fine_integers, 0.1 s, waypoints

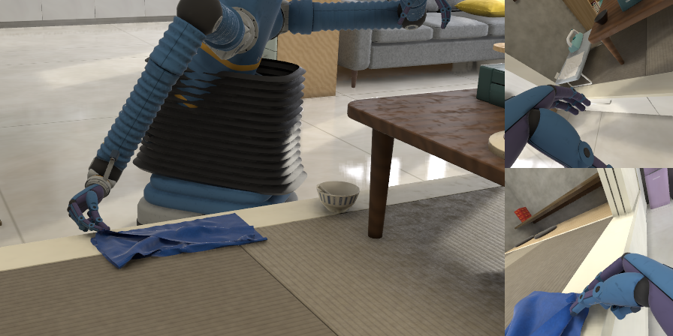R 110 -1061 24, 73 -57 -38, -63 -77 -5, 0, tips 16 28 144, 16 42 141, 7 37 70, -9 36 57. L 703 -28 426, 0 0 -100, -100 0 0, 116, tips 15 27 139, 23 -111 142, 6 -111 142, -10 -112 137. Camera 993 -2520 749, -31 90 -32, 94 33 2
11025,-106065,2351,22115,-8316,15118,0,1619,2835,14444,1553,4191,14112,675,3699,6952,-893,3572,5735,70293,-2785,42619,22203,-22195,-3,11620,1518,2683,13881,2302,-11088,14217,602,-11090,14208,-1048,-11159,13743

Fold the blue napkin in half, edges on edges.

10666,-105865,1403,22302,-8333,15085,0,1566,3681,14431,1723,3587,13833,723,3727,6629,-892,3576,5728,70307,-2811,42644,22217,-22207,-26,11620,1518,2683,13881,2302,-11088,14217,602,-11090,14208,-1048,-11160,13743
